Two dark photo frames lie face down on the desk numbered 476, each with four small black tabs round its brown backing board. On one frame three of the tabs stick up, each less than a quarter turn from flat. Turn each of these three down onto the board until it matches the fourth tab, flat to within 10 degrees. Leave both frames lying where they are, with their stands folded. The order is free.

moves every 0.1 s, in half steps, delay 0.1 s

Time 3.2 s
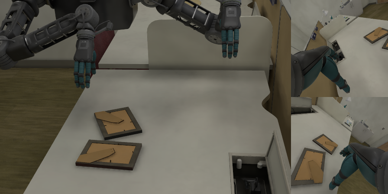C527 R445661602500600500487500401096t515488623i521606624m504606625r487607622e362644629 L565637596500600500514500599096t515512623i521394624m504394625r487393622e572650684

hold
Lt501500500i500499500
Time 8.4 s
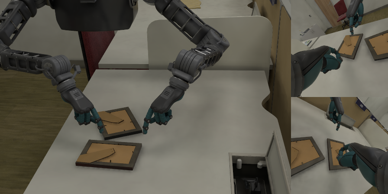C527 R443689561500600500573500431000t533578594i529610621m505540564r490538558e351641631 L506686550500600501579499561000t533422594i528390622m505460564r490462559e561653646

R506512489 L475522488499500501500
R503504497500500500500
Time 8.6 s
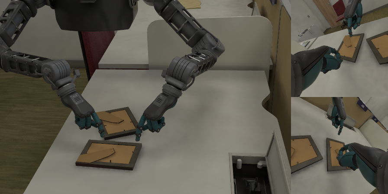C527 R444691558500600500573500432000t533578594i529610621m505540564r490538558e354641630 L501690547500600501579499561000t533422594i528390622m505460564r490462559e556655642

hold
L501498499
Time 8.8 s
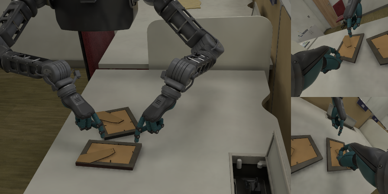C527 R444691559500600500574500432000t533578594i529610621m505540564r490538558e354641630 L501690548500600500580500561000t533422594i528390622m505460564r490462559e555656641

R500500500
R496524498 L497510497
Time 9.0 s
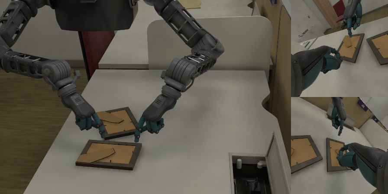C527 R444691558500600500574500432000t533578594i529610621m505540564r490538558e354641630 L501690547500600500580500561000t533422594i528390622m505460564r490462559e555656641

R493554496e504512507 L496524496
R493562498 L496530496
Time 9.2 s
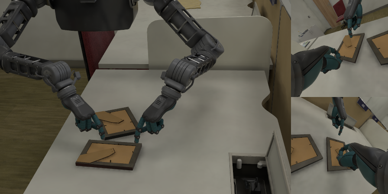C527 R444694558500600500573500432000t533578594i529610621m505540564r490538558e355642630 L500691547500600500579500561000t533422594i528390622m505460564r490462559e555656641

R497544503 L499528499
R497530506 L500524500
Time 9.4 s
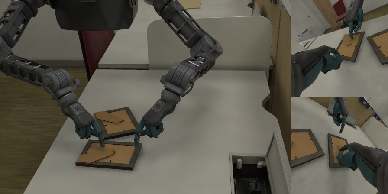C527 R443700558500600500573500432000t533578594i529610621m505540564r490538558e355643631 L500694546500600500579500561000t533422594i528390622m505460564r490462559e554656641

R496526507 L501518501
R493524507 L500510500
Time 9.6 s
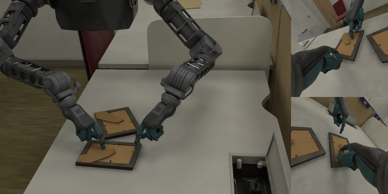C527 R443702558501600499574499432000t533578594i529611621m505540564r490538558e355644631 L500696546500600500579500561000t533422594i528390622m505460564r490462559e553657642

R496522507
Ri499498501
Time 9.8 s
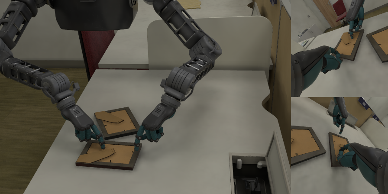C527 R443702558502600498574497432000t533578594i530613620m505540564r490538558e354645632 L500697546500600500580500561000t533422594i528390622m505460564r490462559e553657642

hold
Ri499497502 L501498501
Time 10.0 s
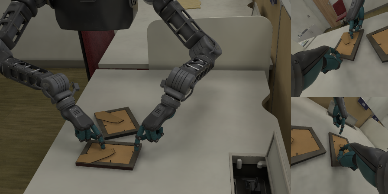C527 R443702559503600498574496432000t533578594i530613619m505540564r490538558e354645633 L500697546500600500580500561000t533422594i528390622m505460564r490462559e553658642

hold
R498516504
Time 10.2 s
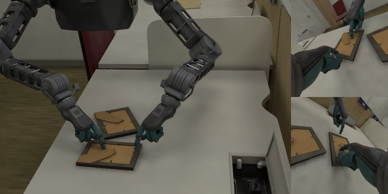C527 R443703558503600498574496432000t533578594i530615619m505540564r490538558e354646633 L500697546500600500579500561000t533422594i528390622m505460564r490462559e553658642

Ri498493503
hold
Ri498492504 L500502503
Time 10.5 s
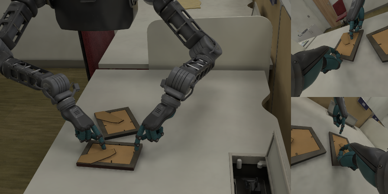C527 R443703558503600498574496432000t533578594i529615619m505540564r490538558e354646633 L500697546500600500579500561000t533422594i528390622m505460564r490462559e553658642

R498516504i499491504 L499510501
Ri499490504 L496518504
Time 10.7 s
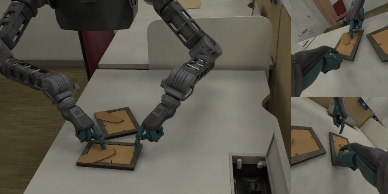C527 R443703558503600498574496432000t533578594i529615620m505540564r490538558e354646633 L500697546500600500579500561000t533422594i528390622m505460564r490462559e553658642

Ri499491504 L489516505
R498518504i499490504 L481508507
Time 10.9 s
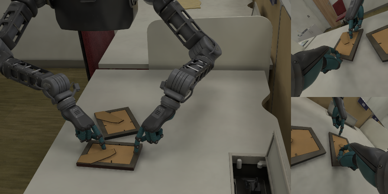C527 R443702558503600497574496432000t533578594i529614620m505540564r490538558e354646633 L499699547500600500579500561000t533422594i528390622m505460564r490462559e553658642

Ri498490504 L479502506
L480502508i502498499
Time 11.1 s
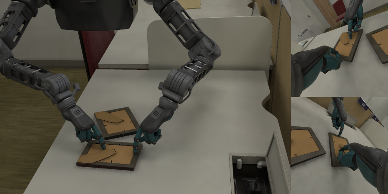C527 R443702558503600497573496432000t533578594i529613621m505540564r490538558e354646632 L498700547500600500579500561000t533422594i527392622m505460564r490462559e552659642

R497520508
Li504496498
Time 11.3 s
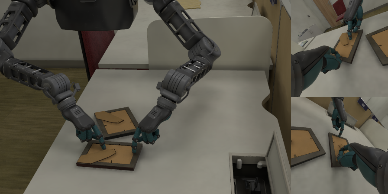C527 R444702558504600497574495432000t533578594i529611621m505540564r490538558e354646632 L497699547500600500579500561000t533422594i526394623m505460564r490462559e552659642

R496520507 Li504494498
Ri499492502 L498504504i504495498
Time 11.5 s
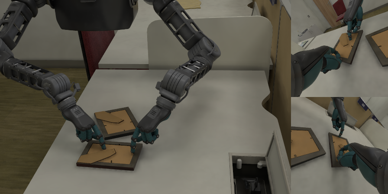C527 R444702558504600497574495432000t533578594i529611621m505540564r490538558e354646632 L496699547499600500579501561000t533422594i528392622m505460564r490462559e552659642

Li502497499
Ri499491503 L503500503i500501500
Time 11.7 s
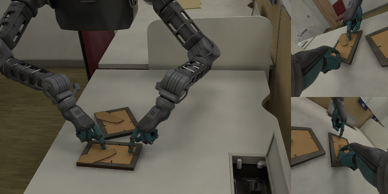C527 R444702558504600497574496432000t533578594i529612621m505540564r490538558e355646632 L496700547499600500579500561000t533422594i530388620m505460564r490462559e552659642

Ri499488503 Li498502501
hold
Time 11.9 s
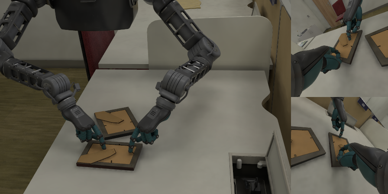C527 R444702558503600497574496432000t533578594i529612620m505540564r490538558e355646632 L496700547500600500579500561000t533422594i531388620m505460564r490462559e552659642

Ri498488503
Li499502501
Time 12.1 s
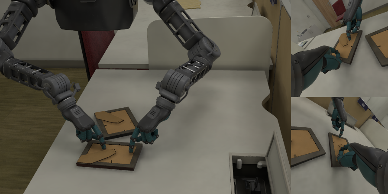C527 R444702558503600497573496432000t533578594i529611620m505540564r490538558e355646632 L496700547500600500579500561000t533422594i529389621m505460564r490462559e552659642

hold
L500504506
Ri499489504 Li499502501
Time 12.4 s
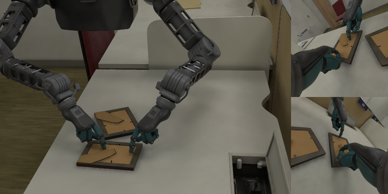C527 R444702558503600497573496432000t533578594i529611620m505540564r490538558e355646632 L496700547500600500580500561000t533422594i529389621m505460564r490462559e552659642

hold
hold
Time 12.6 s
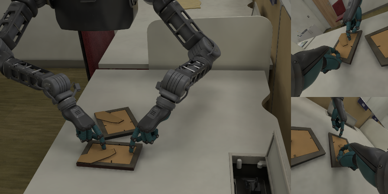C527 R444702558503600497573496432000t533578594i529611620m505540564r490538558e355646632 L496700548499600500580501561000t533422594i529389621m505460564r490462559e552659642

Ri498487504
Ri498487505
L501504504i500503501
Ri498487505 L504508504
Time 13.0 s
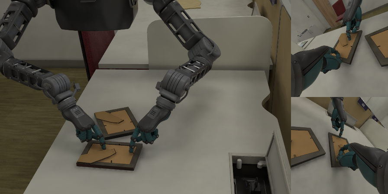C527 R444702558504600497573495432000t533578594i529611621m505540564r490538558e355646632 L496700548499600500580501561000t533422594i528389621m505460564r490462559e552659643

Ri498487504 L504514504
Ri498488504 L504518504i500504501
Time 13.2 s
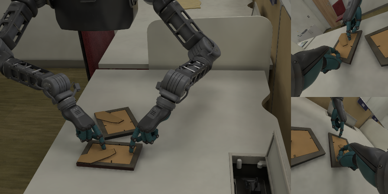C527 R444702558504600497573495432000t533578594i529610622m505540564r490538558e355646632 L496700548499600500580501561000t533422594i529389621m505460564r490462559e552659643

Ri498489503 L501516504
L501512504i498508502
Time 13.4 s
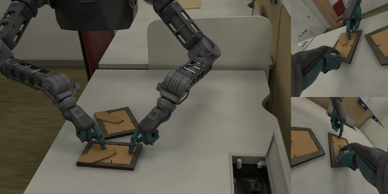C527 R444702558504600497573495432000t533578594i529610622m505540564r490538558e355646632 L496701548499600500580501561000t533422594i530386620m505460564r490462559e552659643

L501508504
Ri498487503 L500508506i497507502
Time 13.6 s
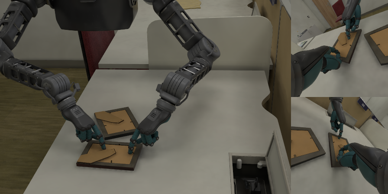C527 R444702558504600497574495432000t533578594i529611621m505540564r490538558e355646632 L496702548499600500580501560000t533422594i531387619m505460564r490462559e552660643

L497506506i496507503
L494506505i496506503
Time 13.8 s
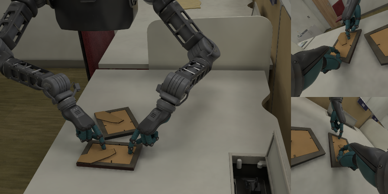C527 R444702558504600497574495432000t533578594i529610621m505540564r490538558e355646632 L496702548499600499580501560000t533422594i531387619m505460564r490462559e552660643

Ri498487504 L489494500i497506503
L483476491i497508503
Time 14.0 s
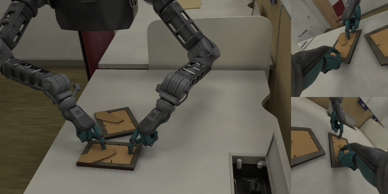C527 R444702558504600497574495432000t533578594i529610621m505540564r490538558e355646632 L495702548498600499580502561000t533422594i529388620m505460564r490462559e552660643

Ri498487504 L467470474i498509503
L450482456i500502501
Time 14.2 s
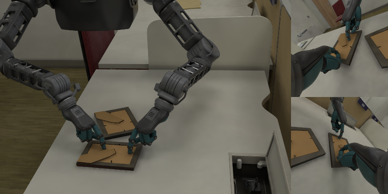C527 R444702558504600497573495432000t533578594i529610621m505540564r490538558e355646632 L494700547499600500580501561000t533422594i527392622m505460564r490462559e551660642

L438496446i502496499
L437500444i502494498
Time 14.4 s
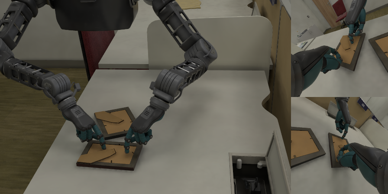C527 R444702558504600497573495432000t533578594i528610621m505540564r490538558e355646632 L490698543499600500579500561000t533422594i527396623m505460564r490462559e546659637

L453498459
L476498481
